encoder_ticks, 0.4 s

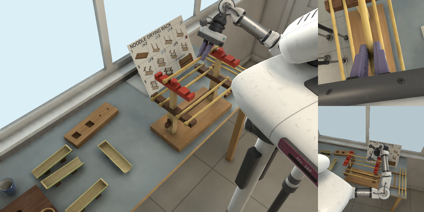R joints 66 90 -65 102 -52 100 -60, 659 -29 344, -16 55 -82, 96 29 0, 11. Torso joints 681. Base. Camera -159 610 1100, 61 -32 -72, -47 -88 0
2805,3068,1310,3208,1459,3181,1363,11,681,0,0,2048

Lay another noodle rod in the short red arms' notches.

2812,3065,1294,3215,1455,3169,1353,0,679,0,0,2048
